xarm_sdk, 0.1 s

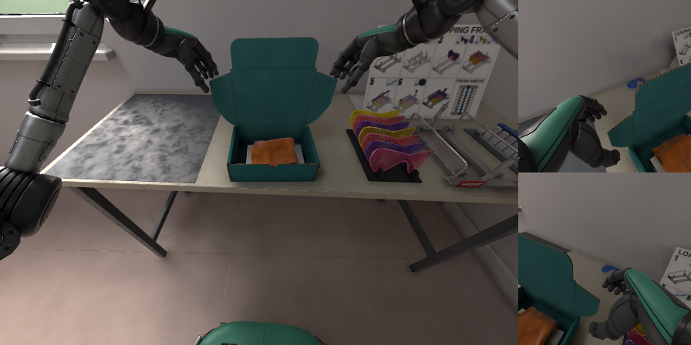R 683 -170 208, 3 44 -90, 99 10 8, 67, tips 15 6 124, 21 88 125, 4 88 125, -13 88 122, -28 90 109. L 673 164 209, 6 -44 -90, -100 3 -8, 67, tips 15 -6 124, 21 -88 126, 4 -88 125, -12 -89 121, -27 -90 109. Base. Head 3 34. Camera 192 5 391, 67 5 -74, 6 -100 -1
right.set_servo_cartesian([682.6, -170.1, 207.7, 174.9, -25.8, 97.8])
right.set_gripper_position(593)
right.move_thumb(15.1, 5.9, 124.3)
right.move_index(20.9, 87.7, 125.4)
right.move_middle(4.5, 88.1, 124.9)
right.move_ring(-12.6, 88.5, 121.8)
right.move_little(-27.5, 90.2, 108.9)
left.set_servo_cartesian([673.0, 163.6, 209.1, -174.9, -25.6, -94.1])
left.set_gripper_position(597)
left.move_thumb(14.8, -5.7, 124.2)
left.move_index(21.1, -87.9, 125.6)
left.move_middle(4.0, -88.3, 125.3)
left.move_ring(-12.2, -88.8, 121.5)
left.move_little(-27.2, -90.4, 108.8)
base.move(0.0, 0.0, 0.0)
head.move(3.3, 34.0)

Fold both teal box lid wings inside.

right.set_servo_cartesian([684.2, -156.8, 208.3, 177.6, -27.8, 94.9])
right.set_gripper_position(594)
right.move_thumb(15.1, 5.5, 124.3)
right.move_index(21.0, 87.2, 125.4)
right.move_middle(4.4, 88.3, 124.9)
right.move_ring(-12.6, 88.9, 121.8)
right.move_little(-27.6, 91.1, 108.5)
left.set_servo_cartesian([674.4, 150.3, 210.5, -177.5, -27.9, -90.8])
left.set_gripper_position(598)
left.move_thumb(14.8, -6.0, 124.2)
left.move_index(21.1, -87.7, 125.6)
left.move_middle(4.2, -88.9, 125.3)
left.move_ring(-12.2, -88.6, 121.5)
left.move_little(-27.1, -90.4, 108.9)
base.move(-0.3, 0.0, 0.0)
head.move(3.4, 34.0)
